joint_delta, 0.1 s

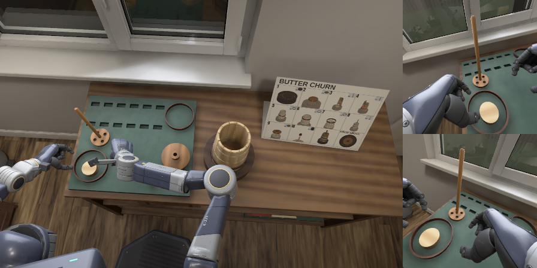R joints -5 81 -101 82 47 -47 94, 441 224 135, -15 39 -91, 94 35 0, 29, tips 15 16 124, 15 78 126, 6 44 74, -10 40 66, -21 39 60. L joints 107 94 -118 114 82 -19 37, 383 377 135, 15 -40 -91, -94 -35 0, 29, tips 15 -16 125, 15 -77 125, 7 -44 75, -10 -40 66, -22 -39 60. Torso joints 601. Base. Camera 187 -196 1195, 37 10 -92, 26 -97 0

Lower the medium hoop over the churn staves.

R433461491424473531506500t500500500i500500500m500500500r499500500l501500500 L500499426436664575307499t500500500i500500501m500500499r500500500l500500499 B500500500
